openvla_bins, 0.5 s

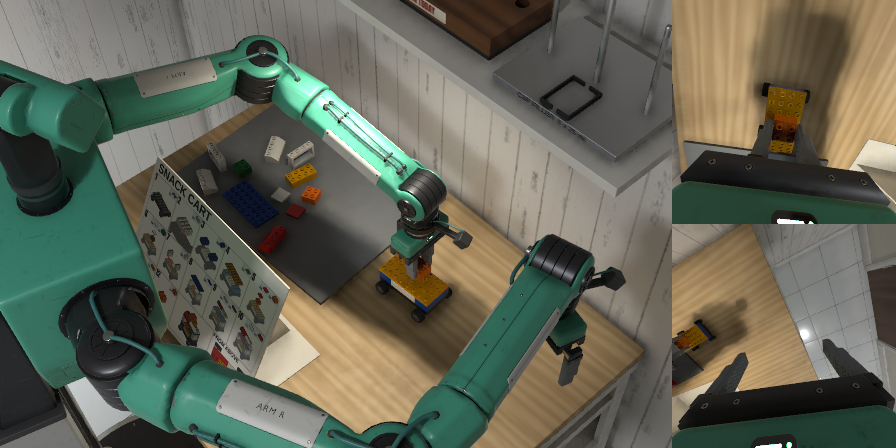R 318 188 1444, 6 63 78, 42 69 -59, 110. L 160 80 1815, 6 63 77, -72 57 -41, 31. Base. Camera 1580, -6 -63 -78

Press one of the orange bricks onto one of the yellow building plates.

128 128 128 128 128 128 255 130 137 140 128 128 128 0 128 128 128
